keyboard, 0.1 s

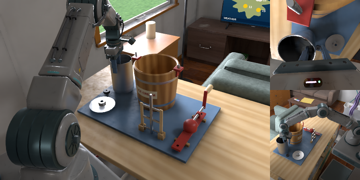R -116 550 1009, 0 100 0, -26 0 -97, 40. Base. Camera 705, -3 56 83, 100 5 0

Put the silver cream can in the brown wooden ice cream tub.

> x40
